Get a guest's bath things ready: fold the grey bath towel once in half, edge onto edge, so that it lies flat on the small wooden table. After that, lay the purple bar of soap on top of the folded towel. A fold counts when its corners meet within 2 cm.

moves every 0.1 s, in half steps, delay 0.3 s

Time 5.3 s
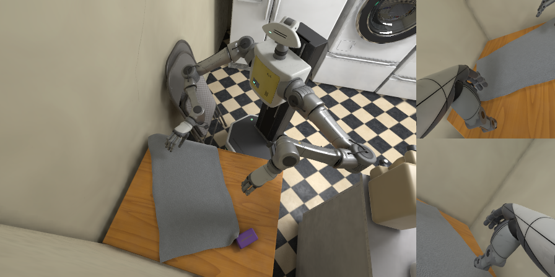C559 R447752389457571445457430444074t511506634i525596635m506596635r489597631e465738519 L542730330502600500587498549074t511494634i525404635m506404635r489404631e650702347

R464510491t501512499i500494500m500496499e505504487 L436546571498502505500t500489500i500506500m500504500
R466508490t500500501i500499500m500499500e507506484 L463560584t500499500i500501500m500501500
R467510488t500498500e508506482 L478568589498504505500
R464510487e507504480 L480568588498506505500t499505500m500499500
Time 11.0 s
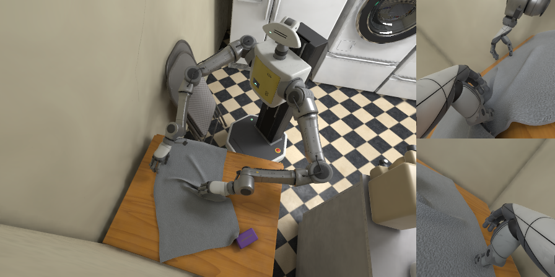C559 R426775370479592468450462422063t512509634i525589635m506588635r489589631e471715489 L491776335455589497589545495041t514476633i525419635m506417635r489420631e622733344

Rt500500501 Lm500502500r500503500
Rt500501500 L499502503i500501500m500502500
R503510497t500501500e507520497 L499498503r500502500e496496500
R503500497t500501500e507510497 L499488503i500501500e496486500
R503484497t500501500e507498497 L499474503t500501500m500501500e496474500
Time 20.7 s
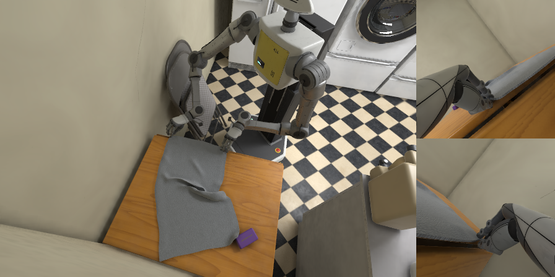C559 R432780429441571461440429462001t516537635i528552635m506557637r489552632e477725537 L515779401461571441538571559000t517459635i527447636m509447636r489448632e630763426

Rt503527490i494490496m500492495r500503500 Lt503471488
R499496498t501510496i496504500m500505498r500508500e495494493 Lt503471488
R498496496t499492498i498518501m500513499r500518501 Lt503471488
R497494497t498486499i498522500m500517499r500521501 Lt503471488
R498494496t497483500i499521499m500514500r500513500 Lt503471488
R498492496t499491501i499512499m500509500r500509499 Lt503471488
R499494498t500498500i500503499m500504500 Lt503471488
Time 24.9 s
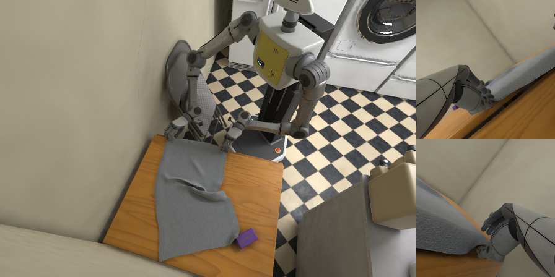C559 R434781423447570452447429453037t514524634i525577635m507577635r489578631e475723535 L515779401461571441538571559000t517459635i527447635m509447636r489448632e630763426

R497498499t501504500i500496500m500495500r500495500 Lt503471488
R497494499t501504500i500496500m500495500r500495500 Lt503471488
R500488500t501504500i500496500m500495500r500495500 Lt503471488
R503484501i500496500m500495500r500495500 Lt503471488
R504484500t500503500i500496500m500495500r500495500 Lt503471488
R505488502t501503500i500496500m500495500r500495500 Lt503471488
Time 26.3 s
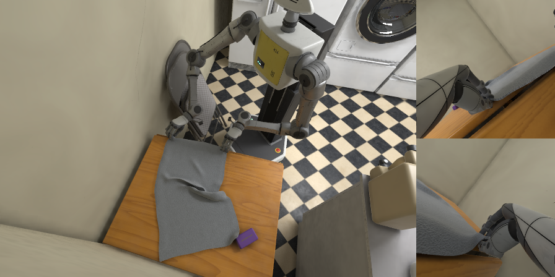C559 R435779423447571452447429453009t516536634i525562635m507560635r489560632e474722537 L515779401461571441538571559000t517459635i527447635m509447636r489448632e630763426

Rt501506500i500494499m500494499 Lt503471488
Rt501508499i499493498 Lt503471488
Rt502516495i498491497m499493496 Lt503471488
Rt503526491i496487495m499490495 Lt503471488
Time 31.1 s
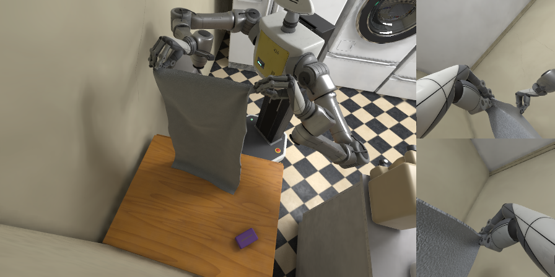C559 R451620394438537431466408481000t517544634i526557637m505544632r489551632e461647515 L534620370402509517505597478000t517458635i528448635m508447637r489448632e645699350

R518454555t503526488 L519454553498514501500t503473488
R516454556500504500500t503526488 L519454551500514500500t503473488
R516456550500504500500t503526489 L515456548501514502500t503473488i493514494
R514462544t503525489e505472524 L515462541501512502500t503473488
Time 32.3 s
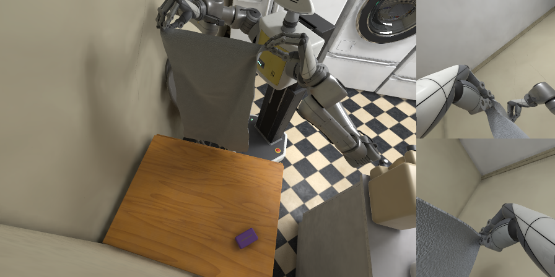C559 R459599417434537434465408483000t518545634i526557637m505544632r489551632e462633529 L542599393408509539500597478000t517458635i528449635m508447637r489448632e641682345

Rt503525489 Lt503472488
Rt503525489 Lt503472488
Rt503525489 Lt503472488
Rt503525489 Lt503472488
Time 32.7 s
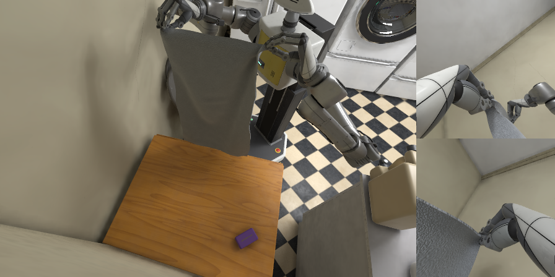C559 R459599417434537434465408483000t518545634i526557637m505544632r489551632e462633529 L542599393408508539500597478000t517458635i526449635m508447637r489448632e641682345

Rt503525489 Lt503472488
Rt503525489 Lt503472488
Rt503525489 Lt503472488
Rt503525489 Lt503472488
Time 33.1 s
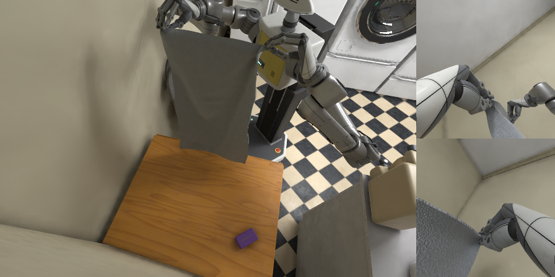C559 R459599417434537434465408483000t518545634i526557637m505544632r489551632e462633529 L542599393408508539500598478000t517458635i526449635m508447637r489448632e641682345

Rt503525489 Lt503472488
Rt503525489 Lt503472488
Rt503525489 Lt503472488
Rt503525489 Lt503472488
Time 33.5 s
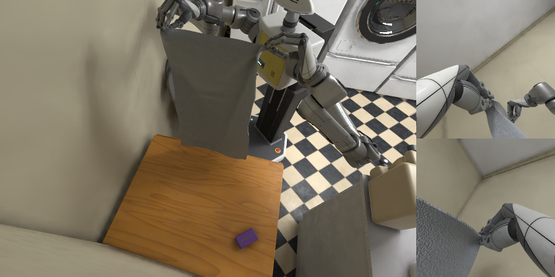C559 R459599417434537434465408483000t518545634i526557637m505544632r489551632e462633529 L542599393408508539500598478000t517458635i526449635m508447637r489448632e641682345

Rt503525489 Lt503472488
Rt503525489 Lt503472488
Rt503525489 Lt503472488
Rt503525489 Lt503472488
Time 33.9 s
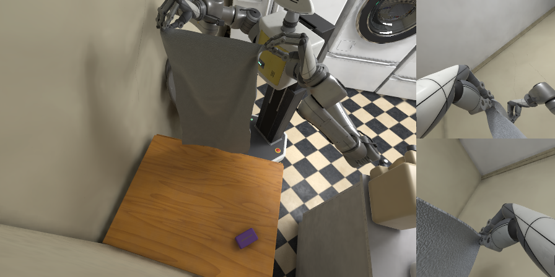C559 R459599417434537434465408483000t518545634i526557637m505544632r489551632e462633529 L542599393408508539500598478000t517458635i526449635m508447637r489448632e641682345

Rt503525489 Lt503472488
Rt503525489 Lt503472488
Rt503525489 Lt503472488
Rt503525489 Lt503472488
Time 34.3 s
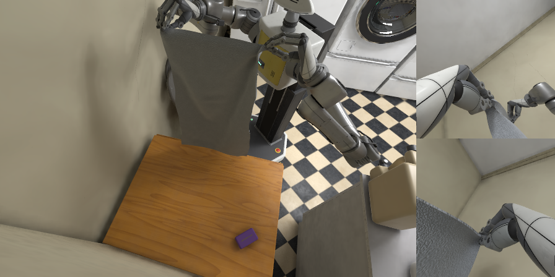C559 R459599417434537434465408483000t518545634i526557637m505544632r489551632e462633529 L542599393408508539500598478000t517458635i526449635m508447637r489448632e641682345

Rt503525489 Lt503472488
Rt503525489 Lt503472488
Rt503525489 Lt503472488
Rt503525489 Lt503472488
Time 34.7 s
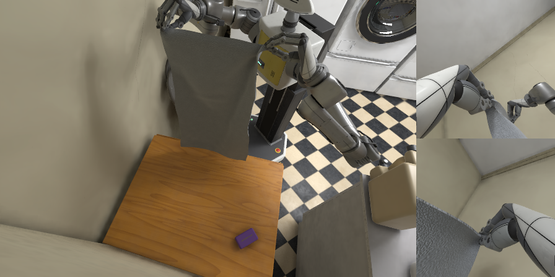C559 R459599417434537434465408483000t518545634i526557637m505544632r489551632e462633529 L542599393408508539500598478000t517458635i526449635m508447637r489448632e641682345

Rt503525489 Lt503472488
Rt503525489 Lt503472488
Rt503525489 Lt503472488
Rt503525489 Lt503472488
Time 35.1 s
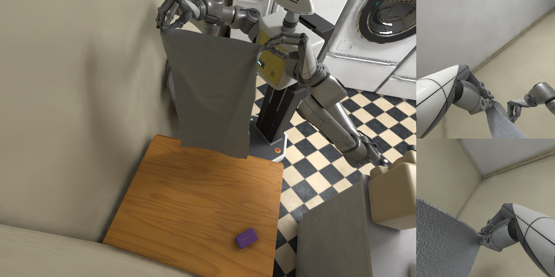C559 R459599417434537434465408483000t518545634i526557637m505544632r489551632e462633529 L542599393408508539500598478000t517458635i526449635m508447637r489448632e641682345

Rt503525489 Lt503472488
Rt503525489 Lt503472488
Rt503525489 Lt503472488
Rt503525489 Lt503472488
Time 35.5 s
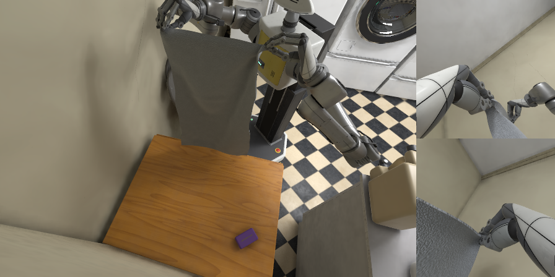C559 R459599417434537434465408483000t518545634i526557637m505544632r489551632e462633529 L542599393408508539500598478000t517458635i526449635m508447637r489448632e641682345

Rt503525489 Lt503472488
Rt503525489 Lt503472488
Rt503525489 Lt503472488
Rt503525489 Lt503472488
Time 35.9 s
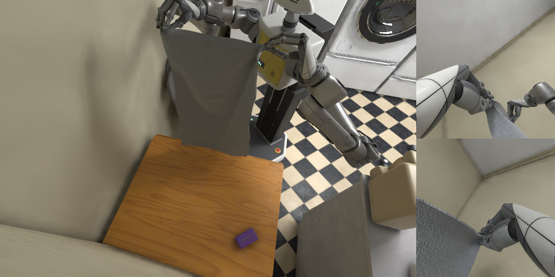C559 R459599417434537434465408483000t518545634i526557637m505544632r489551632e462633529 L542599393408508539500598478000t517458635i526449635m508447637r489448632e641682345

Rt503525489 Lt503472488
Rt503525489 Lt503472488
Rt503525489 Lt503472488
Rt503525489 Lt503472488
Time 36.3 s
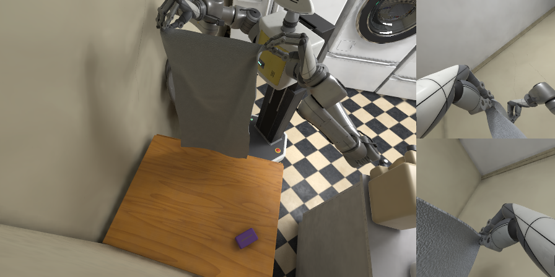C559 R459599417434537434465408483000t518545634i526557637m505544632r489551632e462633529 L542599393408508539500598478000t517458635i526449635m508447637r489448632e641682345

Rt503525489 Lt503472488
Rt503525489 Lt503472488
Rt503525489 Lt503472488
Rt503525489 Lt503472488
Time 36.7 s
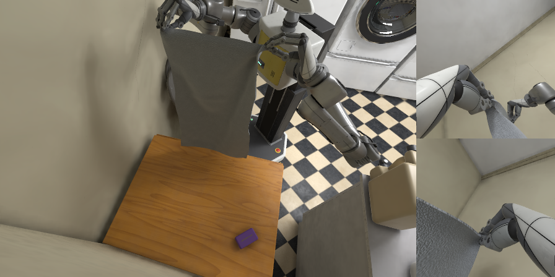C559 R459599417434537434465408483000t518545634i526557637m505544632r489551632e462633529 L542599393408508539500598478000t517458635i526449635m508447637r489448632e641682345

Rt503525489 Lt503472488
Rt503525489 Lt503472488
R500500500t503525489 L503500501t503472488
R494514481500498500500t503525489 L497514482497492499500t503472488
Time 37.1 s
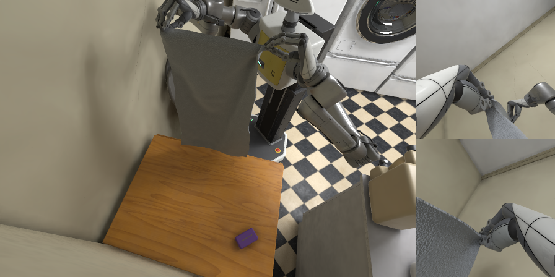C559 R459599417434537434465408483000t518545634i526557637m505544632r489551632e462633529 L542599393408508539500598478000t517458635i526449635m508447637r489448632e641682345

R489530457503496501500t503525489 L490528459497484499500t503472488
R482544436504496500500t503525489 L484542440497476497500t503472488
R482550423503494501500t503525489e501530450 L480550430497472497500t503472488
R480552420503494501500t503525489 L479552427496468495500t503472488
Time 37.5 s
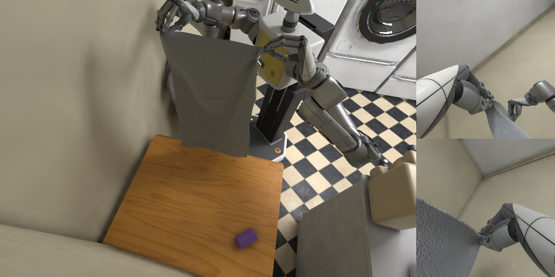C559 R459600415435537434465408483000t518545634i526557637m505544632r489551632e462634528 L542600391407509537500597477000t517458635i526449635m508447637r489448632e642683346

R478552420503494503500t503525489 L476550426494468496500t503472488
R477552418503492503500t503525489 L475550424494468496500t503472488
R477552417505492502500t503525489e512532439 L476552419496466495500t503472488
R477552412505492502500t503526489e515530437 L477550417495466493500t503472488
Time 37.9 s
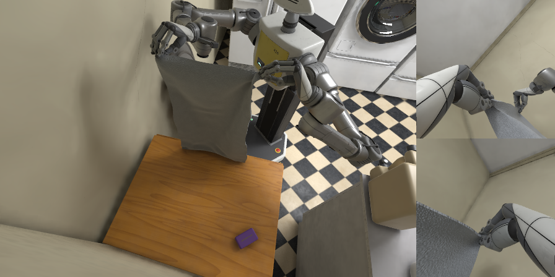C559 R454612397437539433466409478000t518545634i526557637m505544632r489551632e462640517 L536612373402512515508597476000t517458635i526448635m508447636r489448632e648689349

R478548410503494503500t503526489e521530431 L476548415495466493500t503472488
R475548408505494502500t503526489e527528428 L476546415497466493500t503472488
R473544407505494502500t503526488e532528426 L473546414497466493500t503472488
R475542408505492502500t503526488e538528424 L473542412497464493500t503472488
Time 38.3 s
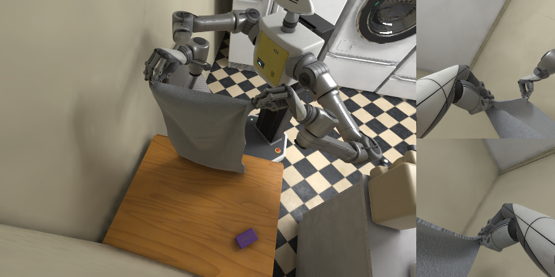C559 R449623378440541431469409472000t518545635i526557637m505544632r489551632e464647505 L531623354402515491517595475000t517458635i526448635m508448636r489448632e652692351

R475542408505492502500t503526489e546528418 L473540412497464493500t503472488
R475548413505494502500t503526489e555532413 L475546417497466493500t503472488
R479556422505496502500t503526489e558538420 L477556427497468493500t503472488
R488578451503496503500t503526488e540552445 L486578454500474494500t503472488
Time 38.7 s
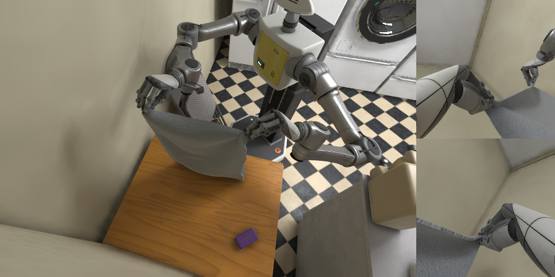C559 R443634357443544431471410467000t518545634i526557637m505544632r489551632e470652489 L525634334408520466528594479000t517458635i526448635m508448636r489448632e651693351

R494598481t503526488e520562475 L494596481500484494500t503472488e492564518
R497608499501498502500t503525488 L498606501498490496500t503472488e491588530
R499608503t503525489 L497608503499492498500t503472488e485602538
R503606501t503525489 L499604503501492497500t503472488e478606548
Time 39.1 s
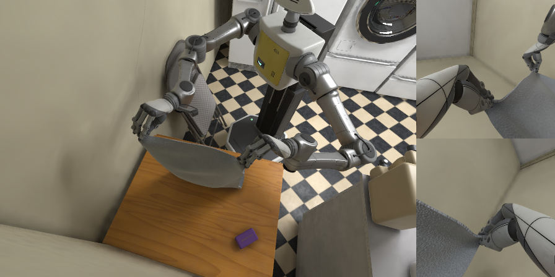C559 R439649342444546431473411462000t518545634i526557637m505544632r489551632e480659475 L521649319418524449536592485000t517458635i526448635m508448636r489448632e649696351

R503602501502500499500t503526489 L501602502500494496500t503472488e474606554
R503582501t503526489 L499584503499496498500t503472488e475586549
R500560504503500501500t503526489 L499560503499496498500t503472488e477562540
R502530506t503525488 L501532502t503472488
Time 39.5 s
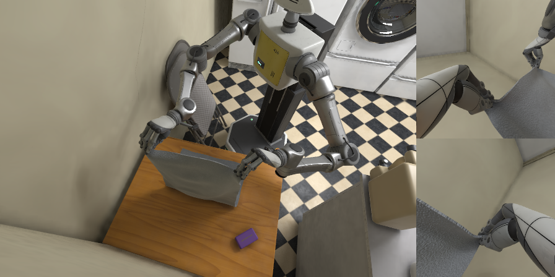C559 R438669342444546431474411462000t518545634i526557637m505544632r489551632e481673474 L521669319421525444538591486000t517458635i526448635m508448636r489448632e647716359

R502508506t503525488 L502508504t503472488
Rt503525488 Lt503472488
Rt503526489 Lt503472488
Rt503526489 Lt503472488
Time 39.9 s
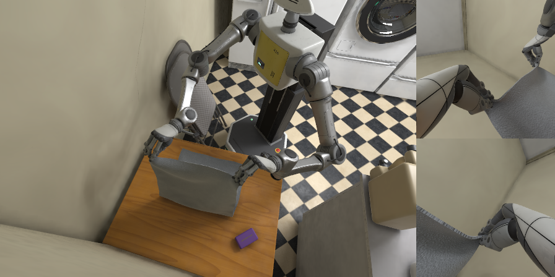C559 R438683342444547432475412461000t518545634i526557637m505544632r489551632e483680474 L520683318423526442540591487000t517458635i526448635m508448636r489448632e643730368

Rt503526489 Lt503472488
R500496506t503526489 L500496506t503472488
R501494508t503526489 L500494506t503472488
Rt503525489 Lt503472488
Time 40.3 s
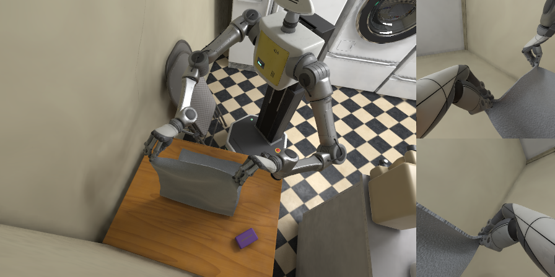C559 R438683341444547432475412460000t518545634i526557637m505544632r489551632e483680474 L520683318423526442540591487000t517458635i526448635m508448636r489448632e643730368

Rt503525488 Lt503472488
Rt503525488 Lt503472488
Rt503525489 Lt503472488
Rt503526489 Lt503472488
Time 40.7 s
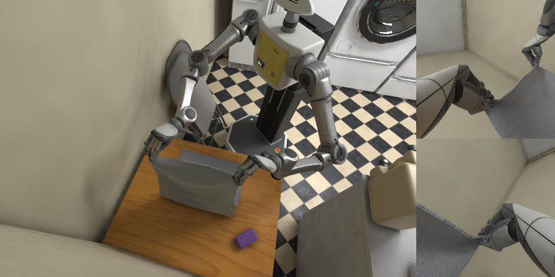C559 R438683342444547432475412460000t518545635i526557637m505544632r489551632e482680474 L520683319423526442540591487000t517458635i526448635m508448636r489448632e644729368

Rt503526489 Lt503472488
Rt503526489 Lt503472488
Rt503525489 Lt503472488
Rt503525489 Lt503472488
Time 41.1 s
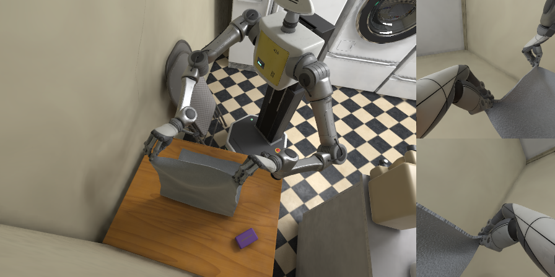C559 R438683342444547432475412460000t518545634i526557637m505544632r489551632e482680474 L520683319423526442540591487000t517458635i526448635m508448636r489448632e644729368

Rt503525489 Lt503472488
Rt503525489 Lt503472488
Rt503525489 Lt503472488
Rt503525489 Lt503472488
